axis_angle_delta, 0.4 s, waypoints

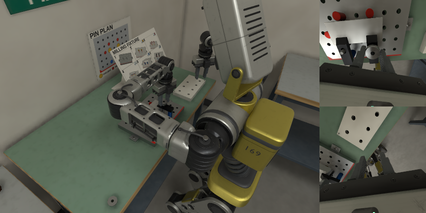R 311 -312 157, 0 0 -100, -60 -80 0, 36. L 375 -59 111, 0 0 -100, -22 -97 0, 35. Base. Camera -36 541 740, 43 -60 -67, -80 -60 2

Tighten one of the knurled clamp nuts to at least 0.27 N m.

right position: 0.0 0.0 0.0
left position: -0.1 0.0 0.1; rotation: 0.00 0.00 -1.00 54.3; gripper: 0.0
base: 0.0 0.0 0.0
